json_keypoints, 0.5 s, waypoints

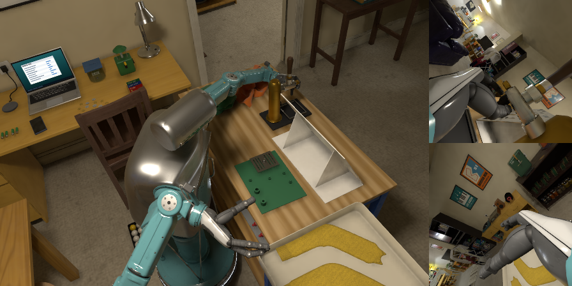R 408 -358 481, 93 37 1, 35 -89 -29, 96, tips 15 -12 123, 21 106 124, 4 106 125. L 484 564 164, 19 -97 16, -98 -20 0, 17, tips 15 -24 124, 15 -69 125, 6 -43 74. Base. Camera 461 -762 1223, -20 65 -73, 98 18 -11
{"right": {"points": [296.3, -401.8, 480.2, 387.4, -306.1, 497.7, 428.4, -409.2, 464.0], "thumb": [15.0, -11.9, 123.1], "index": [21.2, 105.6, 124.3], "middle": [4.0, 106.2, 125.3]}, "left": {"points": [460.6, 680.1, 145.6, 465.7, 560.3, 164.4, 501.9, 567.5, 164.3], "thumb": [14.8, -24.5, 123.9], "index": [15.4, -69.4, 125.4], "middle": [6.4, -43.4, 74.0]}, "base": [0.0, 0.0, 0.000]}

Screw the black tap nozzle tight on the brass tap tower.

{"right": {"points": [296.3, -401.8, 480.5, 387.5, -306.1, 497.8, 428.4, -409.2, 464.0]}, "left": {"points": [437.0, 673.5, 145.8, 473.1, 560.2, 164.6, 491.6, 567.9, 164.7], "thumb": [16.7, -46.5, 118.4], "index": [17.6, -47.6, 119.4], "middle": [6.4, -43.4, 71.0]}}
